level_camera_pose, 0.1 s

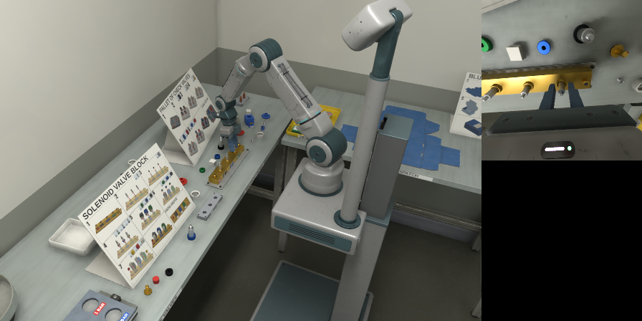R -17 1087 1550, 16 98 -7, 40 0 92, 25. Base. Camera 1148, 1 60 80, 100 -1 0
R496772638516598493540500592025 B500500500

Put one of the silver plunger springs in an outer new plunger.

R496770638516598493540500592025
